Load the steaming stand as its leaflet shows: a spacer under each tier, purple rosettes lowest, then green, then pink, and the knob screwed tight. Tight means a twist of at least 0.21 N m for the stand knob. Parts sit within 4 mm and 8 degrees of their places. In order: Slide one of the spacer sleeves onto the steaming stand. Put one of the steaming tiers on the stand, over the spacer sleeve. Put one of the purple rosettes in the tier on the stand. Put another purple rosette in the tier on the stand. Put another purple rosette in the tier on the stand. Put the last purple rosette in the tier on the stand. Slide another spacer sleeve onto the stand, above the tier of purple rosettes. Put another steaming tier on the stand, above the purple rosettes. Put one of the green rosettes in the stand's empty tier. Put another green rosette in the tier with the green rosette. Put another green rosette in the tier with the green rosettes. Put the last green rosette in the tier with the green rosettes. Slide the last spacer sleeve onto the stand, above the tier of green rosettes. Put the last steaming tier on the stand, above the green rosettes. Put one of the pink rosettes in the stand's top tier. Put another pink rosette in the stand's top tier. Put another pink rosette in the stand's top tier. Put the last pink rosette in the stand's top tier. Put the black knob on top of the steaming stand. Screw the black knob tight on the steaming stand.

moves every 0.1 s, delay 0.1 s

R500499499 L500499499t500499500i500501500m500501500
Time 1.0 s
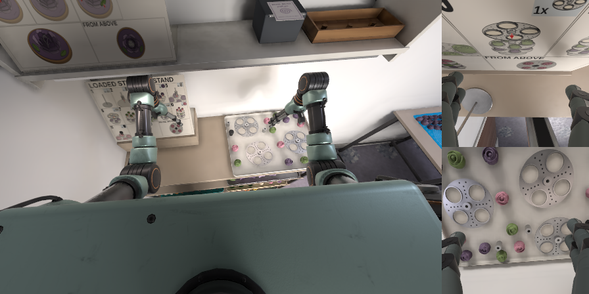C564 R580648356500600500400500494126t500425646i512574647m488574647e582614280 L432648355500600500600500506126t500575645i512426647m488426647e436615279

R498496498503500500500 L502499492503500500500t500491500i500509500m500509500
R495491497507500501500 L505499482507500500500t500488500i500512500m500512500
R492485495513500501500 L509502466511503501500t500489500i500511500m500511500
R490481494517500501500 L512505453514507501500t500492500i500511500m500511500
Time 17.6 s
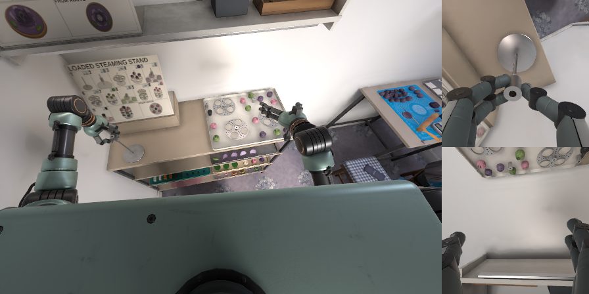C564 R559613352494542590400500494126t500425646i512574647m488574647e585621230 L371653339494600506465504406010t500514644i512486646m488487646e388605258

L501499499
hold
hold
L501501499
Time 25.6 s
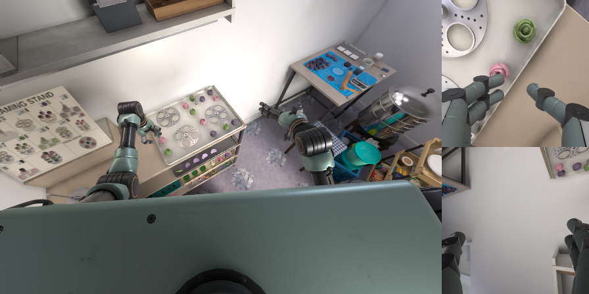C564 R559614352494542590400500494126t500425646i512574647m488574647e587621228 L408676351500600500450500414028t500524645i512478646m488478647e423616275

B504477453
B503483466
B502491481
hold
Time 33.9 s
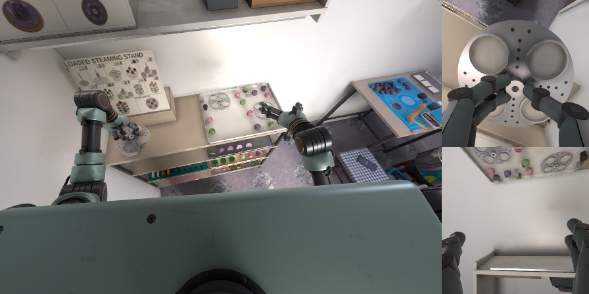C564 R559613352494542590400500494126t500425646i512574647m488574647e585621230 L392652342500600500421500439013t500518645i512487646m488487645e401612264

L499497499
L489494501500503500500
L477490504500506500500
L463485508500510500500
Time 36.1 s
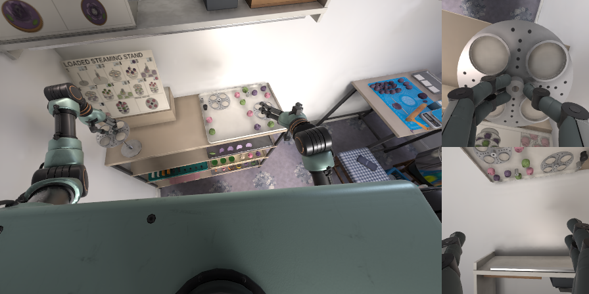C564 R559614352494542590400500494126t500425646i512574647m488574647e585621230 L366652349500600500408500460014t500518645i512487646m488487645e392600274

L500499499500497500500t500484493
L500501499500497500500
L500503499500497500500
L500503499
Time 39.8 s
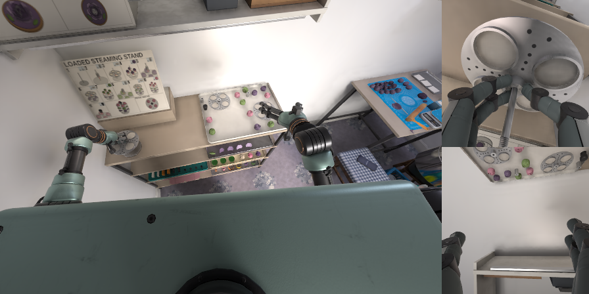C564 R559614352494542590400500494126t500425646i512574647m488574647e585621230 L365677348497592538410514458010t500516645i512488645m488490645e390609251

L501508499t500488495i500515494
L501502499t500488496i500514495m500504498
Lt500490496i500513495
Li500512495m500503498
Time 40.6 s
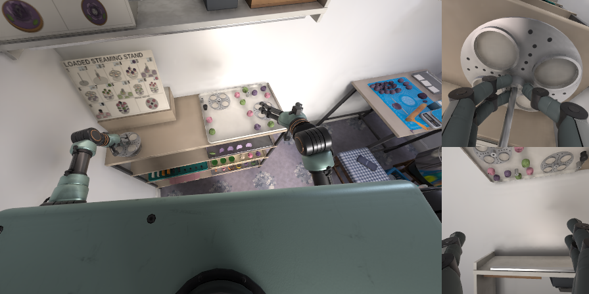C564 R559614352494542590400500494126t500425646i512574647m488574647e585621230 L365683348497592539411515457011t500517645i512488645m488489645e392610252

L501508500t500492497i500511495
L501504499t500490497i500512495m500502499
Lt500489496i500513495m500503499
Lt500488496m500504499
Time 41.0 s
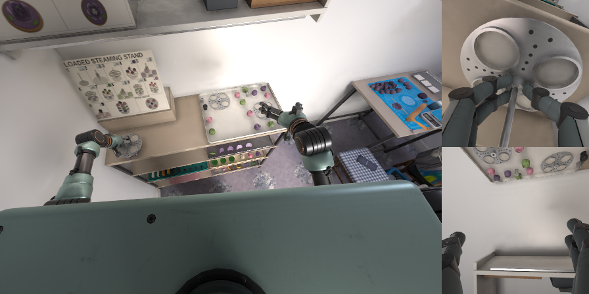C564 R559614352494542590400500494126t500425646i512574647m488574647e585621230 L365685348496592539411515457011t500517645i512489645m488489644e394611253

hold
L501499499t500492497i500510496m500503499
Lt500497499i500504498m500501499
Lt500501500i500499500m500499500
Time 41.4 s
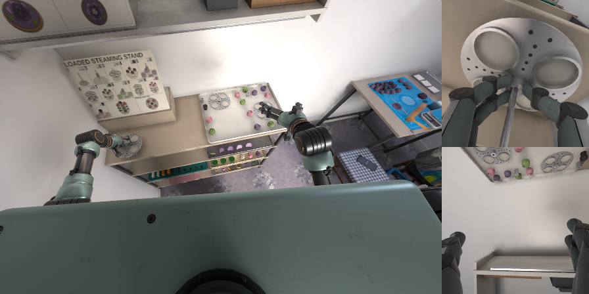C564 R559614352494542590400500494126t500425646i512574647m488574647e585621230 L365685348496592539411515457011t500517645i512489646m488489645e394611253

Lt500502500i500498500m500497500
Lt500503500i500497500m500497500
Lm500497500
hold
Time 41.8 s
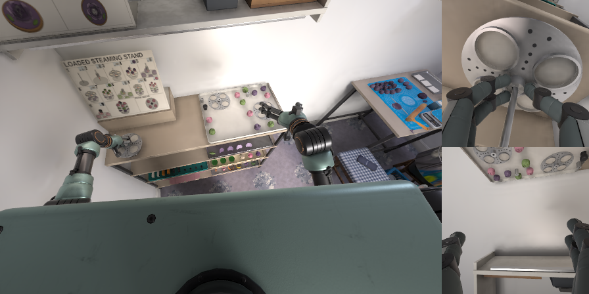C564 R559614352494542590400500494126t500425646i512574647m488574647e585621230 L365685348496592539411515457018t500521646i512485646m488486645e394611253

Lt500499500i500497500m500497501
L500498499t500499500i500497501m500496501
L500493499i500497501m500496501
L500487499i500498501m500497501
L501482499i500498500
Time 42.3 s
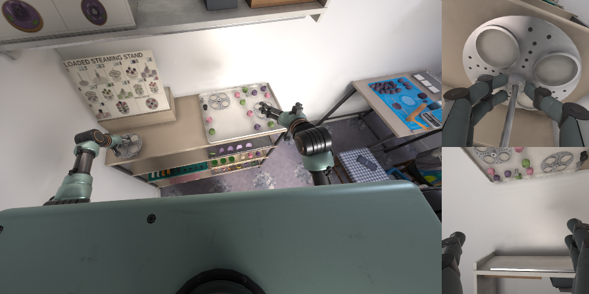C564 R559614352494542590400500494126t500425646i512574647m488574647e585621230 L365683348496592539411515457020t500520645i512482647m488482646e393610252

L501480499
L500485499
Lm500499500
L501498499
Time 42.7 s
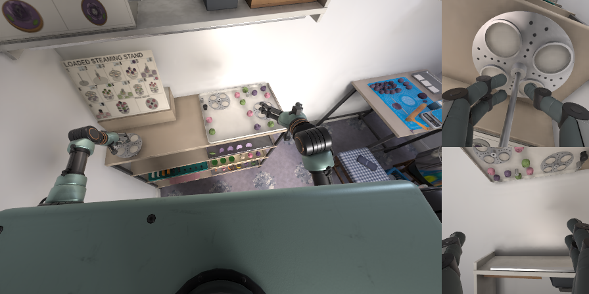C564 R559614352494542590400500494126t500425646i512574647m488574647e585621230 L365678348496592539411515456022t500520645i512481646m488481646e391609251

hold
L501497499t500505500i500496500m500496500
L501489498t500513500i500487500m500487500
L502479497t500517500i500483500m500483500
L505474490
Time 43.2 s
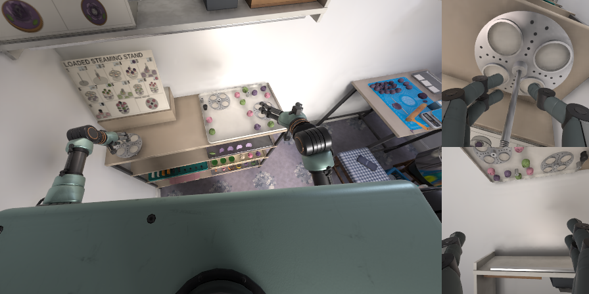C564 R559614352494542590400500494126t500425646i512574647m488574647e585621230 L365674348496592539411515457043t500531646i512471647m488471647e389608249

L510476482500499500500
L517482476499499500500
L524489476498498499500
L533498487495495499500
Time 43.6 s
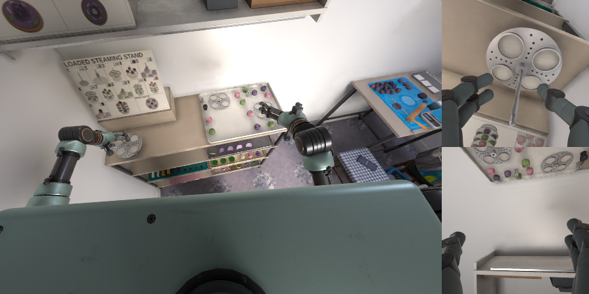C564 R559613352494542590400500494126t500425646i512574647m488574647e585621230 L370667341495592538412514455057t500537646i512464646m488464646e384605241

L541504500491492498500
L547508513489490497500
L548510520488489497500
L547511522487488497500
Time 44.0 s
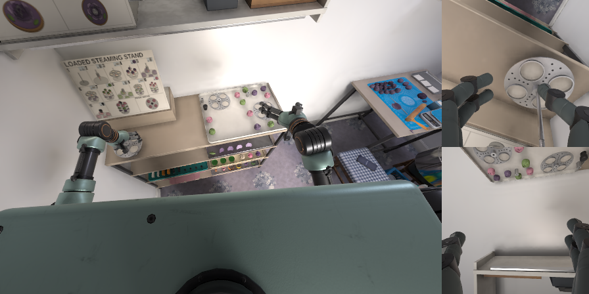C564 R559614352494542590400500494126t500425646i512574647m488574647e585621230 L389670343495597524419510442057t500538646i512463646m488463646e400615250

L547511521487488496500
L547510520488489496500
L544510519489490496500
L536508516491492497500
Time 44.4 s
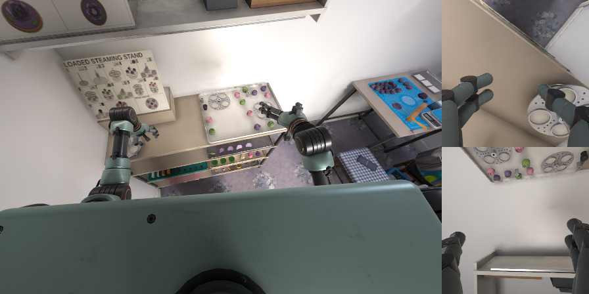C564 R559614352494542590400500494126t500425646i512574647m488574647e585621230 L408675351498600506430503429057t500538646i512463646m488463646e419618268

L525506511494494498500
L513503505497497498500
L504500501499499499500
hold
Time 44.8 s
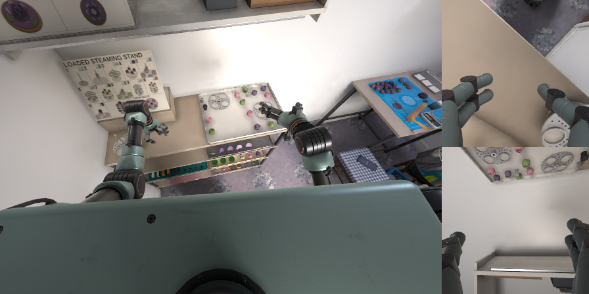C564 R559614352494542590400500494126t500425646i512574647m488574647e584621229 L415676354500600499434500425057t500538646i512463646m488463646e424616275

hold
hold
hold
L499500499
hold
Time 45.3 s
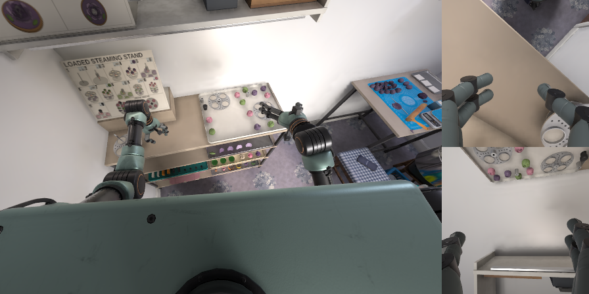C564 R559614352494542590400500494126t500425646i512574647m488574647e585621230 L415676354500600500434500425057t500538646i512463646m488463646e424616275

hold
hold
B501498497
B502494488
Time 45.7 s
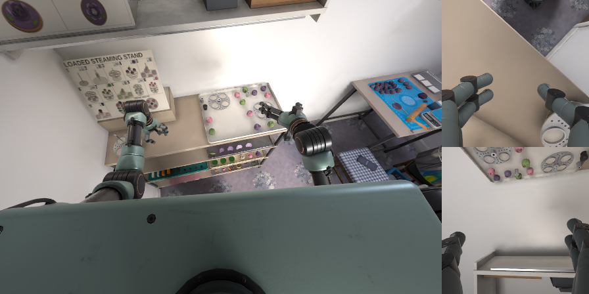C564 R559613352494542590400500494126t500425646i512574647m488574647e585621230 L414676354500600500434500425057t500538646i512463646m488463646e425616275

B504487475
L502499500 B506479462
B509472450
B510467439
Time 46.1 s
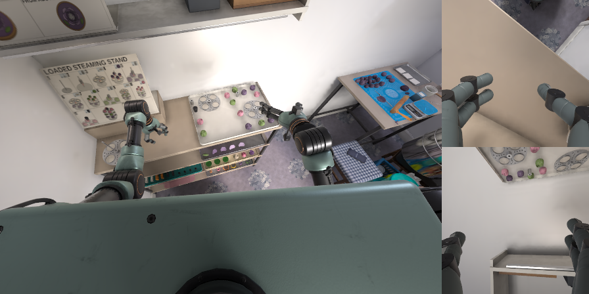C564 R560613352495542590400500494126t500425646i512574647m488574647e587621230 L415677354500600500434500425057t500538646i512463646m488463646e426616275

B511462430
B511459424
B512458422
B511458421
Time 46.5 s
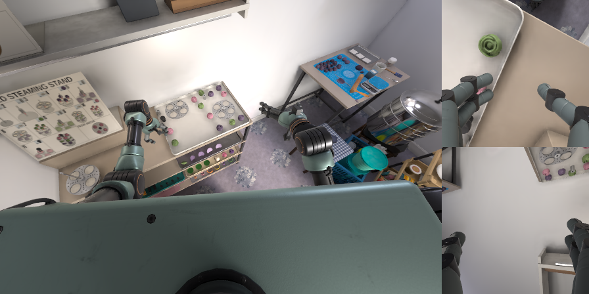C564 R559614352494542590400500494126t500425646i512574647m488574647e585621229 L414677353500600499434500425057t500538646i512463646m488463646e424616274

B511458422
B511460425
B511464432
B509468440
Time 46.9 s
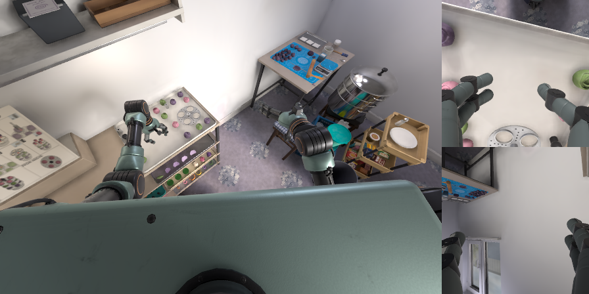C564 R559614352494542590400500494126t500425646i512574647m488574647e584621229 L414676353500600500434499425057t500538646i512463646m488463646e424616274

B507474452
B506481464
B504488477
hold
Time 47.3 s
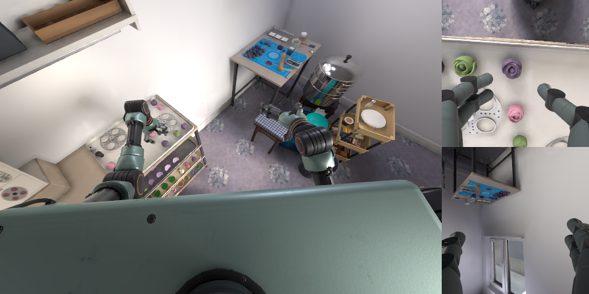C564 R559614352494542590400500493126t500425646i512574647m488574647e583621230 L413676353499600499434499425057t500538646i512463646m488463646e422616273

hold
hold
hold
hold
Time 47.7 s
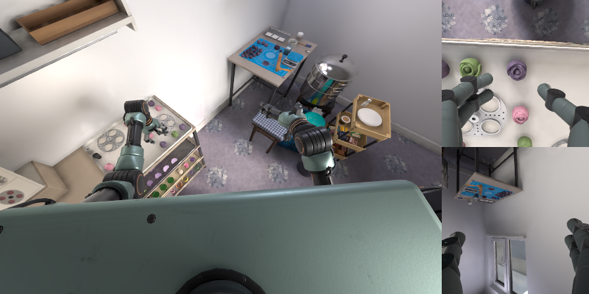C564 R559613352494542590400500494126t500425646i512574647m488574647e586621230 L414677354500600500434500425057t500538646i512463646m488463646e425616275

hold
hold
hold
hold
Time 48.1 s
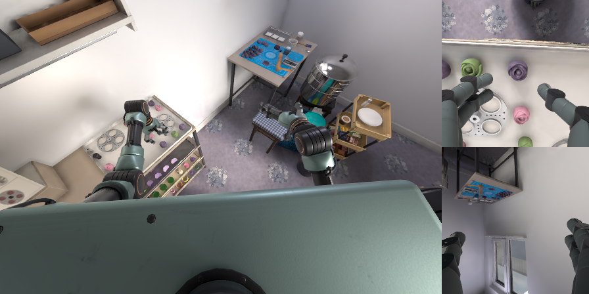C564 R559614352494542590400500494126t500425646i512574647m488574647e584621230 L414676354500600500434500425057t500538646i512463646m488463646e424616275

L499508498
L499517497
L499525497
L499528497
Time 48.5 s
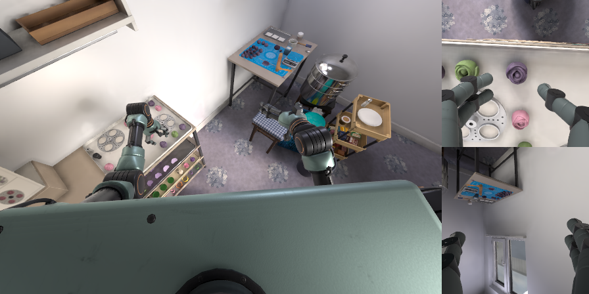C564 R559614352494542590400500494126t500425646i512574647m488574647e585621230 L414683353500600499434500425057t500538646i512463646m488463646e425616275

L499527498
L500523499
L500518499
L500513499
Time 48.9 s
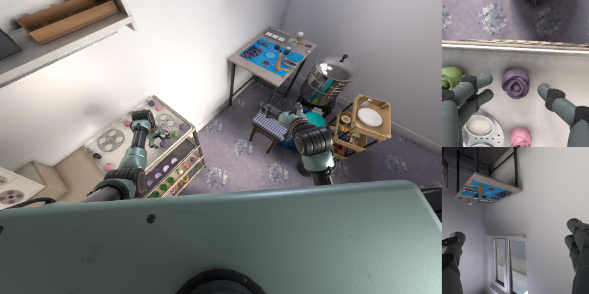C564 R559614352494542590400500494126t500425646i512574647m488574647e585621230 L414692353500600499434500425057t500538646i512463646m488463646e425615276

L500506499
L500502499
hold
hold
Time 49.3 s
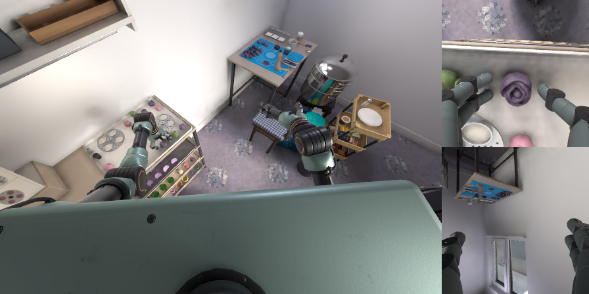C564 R559614352494542590400500494126t500425646i512574647m488574647e585621230 L414695353500600500434500425057t500538646i512463646m488463646e425615277

Lt500496500i500504500m500504500
Lt500488500i500512500m500512500
Lt500488500i500512500
Lt500492500i500507500m500507500
Lt500496499i500503500m500503500
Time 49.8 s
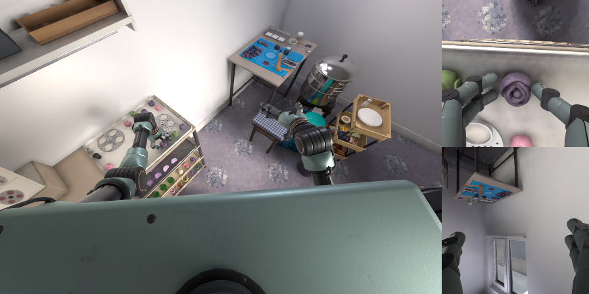C564 R559614352494542590400500494126t500425646i512574647m488574647e585621230 L414695353500600500434500425037t500527646i512473647m488473646e425615277

Lt500493498i500505499m500505499
Lt500489497i500509498m500508498
Lm500508498
L500497499t500490497i500509498m500509498
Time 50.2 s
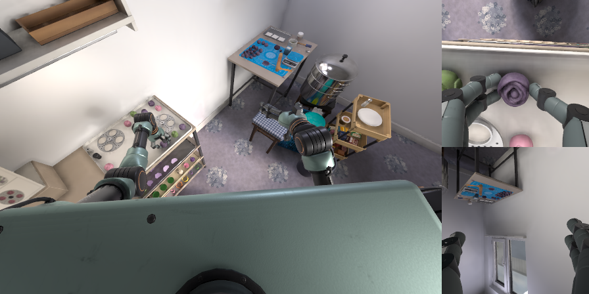C564 R559614352494542590400500494126t500425646i512574647m488574647e585621230 L414695353500600500434500425033t500525645i512475646m488475646e425615277

L500487499t500490497
L499474497
L497463492500497500500
L493459485500494500500
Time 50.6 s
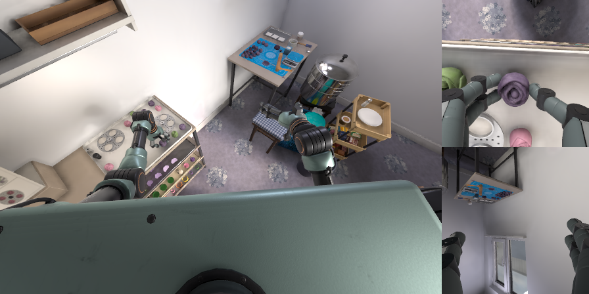C564 R559614352494542590400500494126t500425646i512574647m488574647e585621230 L413688352500600500434500425032t500525645i512475646m488475646e424617273

L489457475500491500500
L486459469500489500500
L487466470500489500500
L491476478499492499500
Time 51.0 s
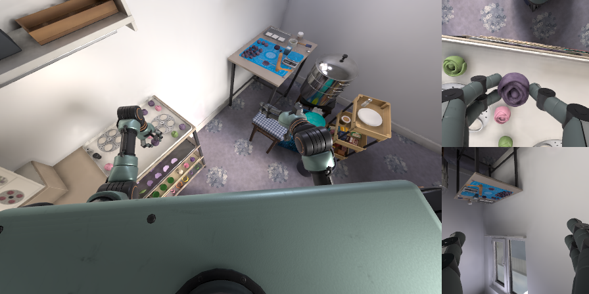C564 R559614352494542590400500494126t500425646i512574647m488574647e585621230 L409672343499600501444500417032t500525645i512475646m488475646e416620262

L495487488499495499500
L499495496
L500499499
hold
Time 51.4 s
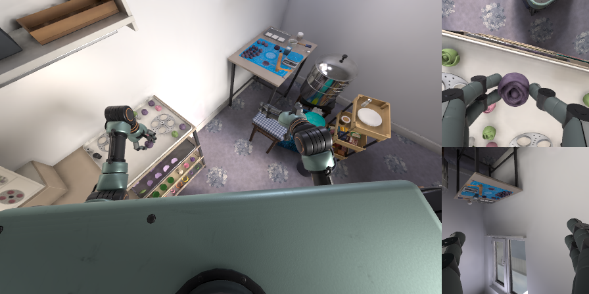C564 R559614352494542590400500494126t500425646i512574647m488574647e585621230 L407667339500600500450500414032t500525645i512475646m488475646e414619260

hold
B501503506
B504507516
B506513527
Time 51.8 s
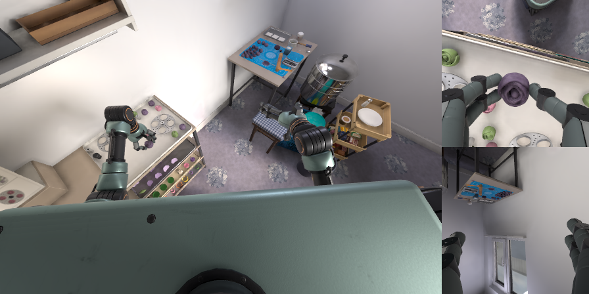C564 R559614352494542590400500494126t500425646i512574647m488574647e583621231 L406667339500600500450500414032t500525645i512475646m488475646e412619260

B509518538
B510523549
B512527559
B513531566
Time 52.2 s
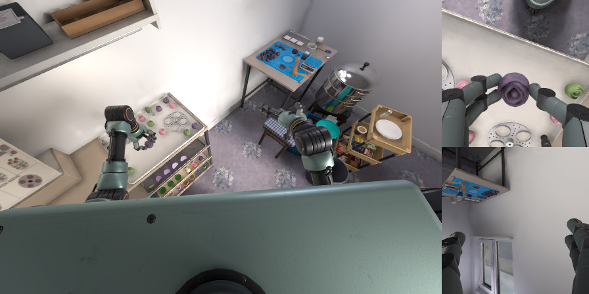C564 R559614352494542590400500494126t500425646i512574647m488574647e582621232 L406667339500600500450500414032t500525645i512475646m488475646e411619259

B515534573
B516536578
B516538581
B516540584
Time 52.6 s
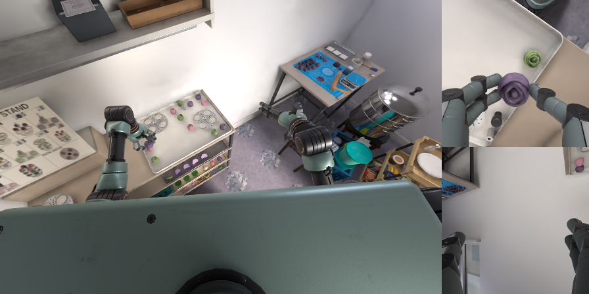C564 R559614352494542590400500494126t500425646i512574647m488574647e582621233 L407667338500600500450500414032t500525645i512475646m488475646e410619258

B516539582
B516537580
B515536577
B514533571
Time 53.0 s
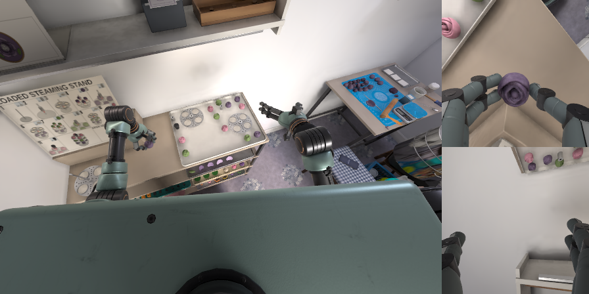C564 R559614352494542590400500494126t500425646i512574647m488574647e585621229 L407667338500600500450500414032t500525645i512475646m488475646e414619259

B513529563
B512526557
B510521547
B507516536
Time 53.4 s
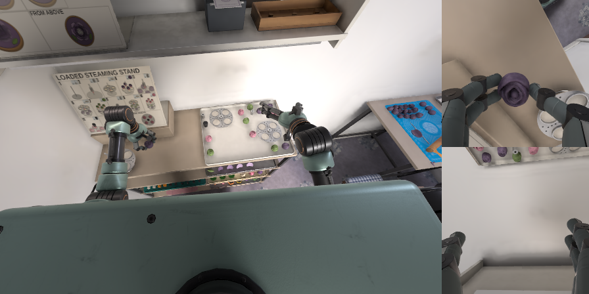C564 R559613352495542590400500494126t500425646i512574647m488574647e585621229 L407667338500600500450500414032t500525645i512475646m488475646e414619259

B505511525
B503506512
L503497498500500501500
L503498499
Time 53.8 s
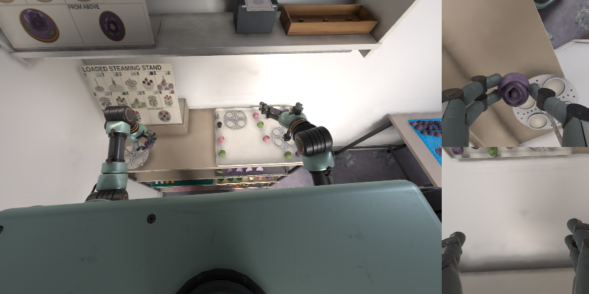C564 R560613352495542590400500494126t500425646i512574647m488574647e586621230 L407667338501600500450500414032t500525645i512475646m488475646e415619260

hold
hold
hold
hold
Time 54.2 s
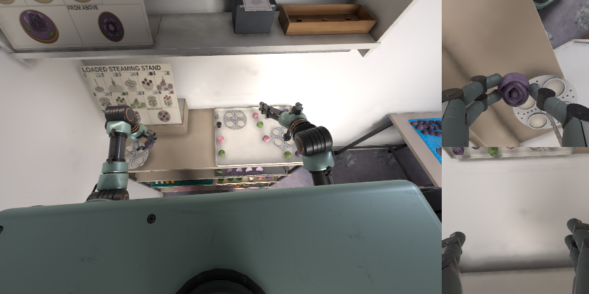C564 R559614352494542590400500494126t500425646i512574647m488574647e584621230 L407667339500600500450500414032t500525645i512475646m488475646e413619260

hold
hold
hold
L490497505501499502500
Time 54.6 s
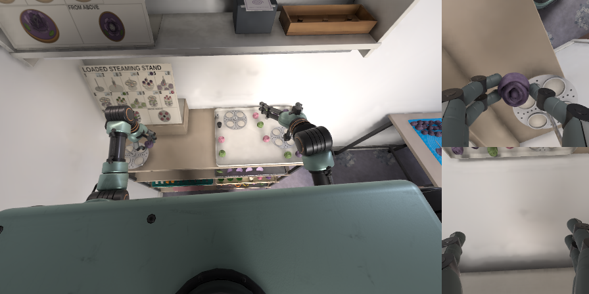C564 R559614352494542590400500494126t500425646i512574647m488574647e585621230 L407667339500600500450500414032t500525645i512475646m488475646e414619260

L478495512502497503500
L466493520503495505500
L458492525503494506500
L453491527503493507500
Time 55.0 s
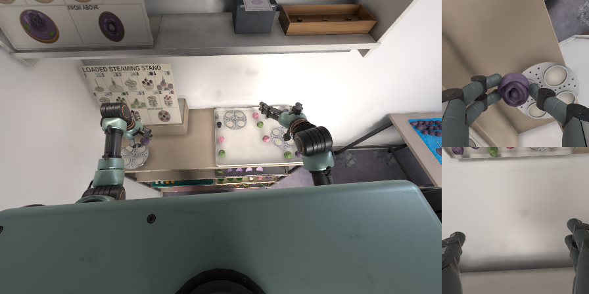C564 R559614352494542590400500494126t500425646i512574647m488574647e585621230 L397666345495600502454499411032t500525645i512475646m488475646e409615266

L453491525503492506500
L451492522503491506500
L452495517503490505500
L460501502501487501500
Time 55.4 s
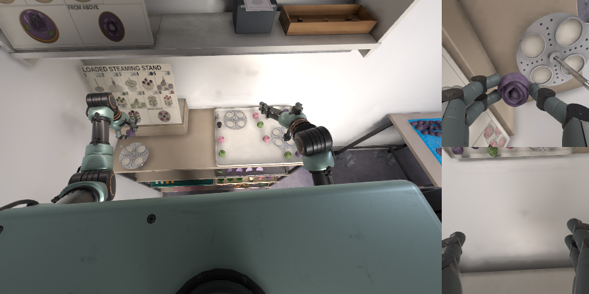C564 R559614352494542590400500494126t500425646i512574647m488574647e585621230 L379663354487599504463499407032t500525645i512475646m488475646e405609274

L471507485499485496500
L488513468499486491500
L501518460499488489500
L506526466499492491500
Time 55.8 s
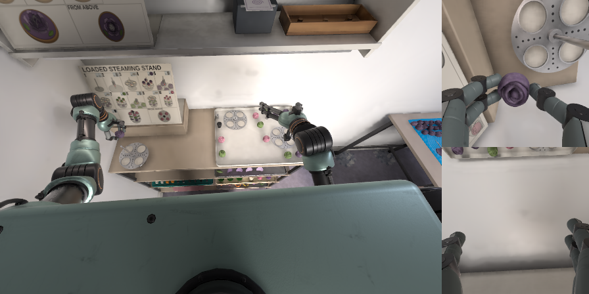C564 R559614352494542590400500494126t500425646i512574647m488574647e585621229 L367667348493600501484500401032t500525645i512475646m488475646e396606270

L505531480499495495500
L504531493
L503529498
L501521500
